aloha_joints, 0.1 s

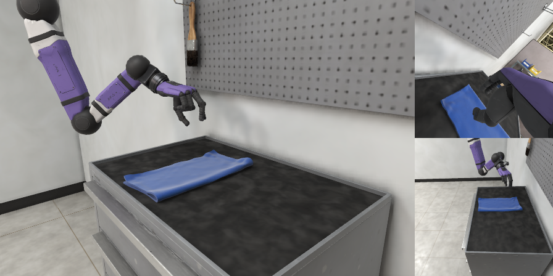R joints -56 9 130 80 -64 -61, 385 295 135, 32 15 -93, 84 40 36, 41, tips 15 19 122, 23 76 123, 7 76 123, -8 31 78, -18 32 70. Torso joints 389. Base. Camera 1088 -210 321, -76 60 -27, 62 78 -2
[-0.980, 0.160, 2.264, 1.391, -1.115, -1.066, 0.44, 0.015, 0.019, 0.122, 0.023, 0.076, 0.123, 0.007, 0.076, 0.123, -0.008, 0.031, 0.078, -0.018, 0.032, 0.070, 0.389, 0.000, 0.000, 0.000]

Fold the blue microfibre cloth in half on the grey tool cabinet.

done
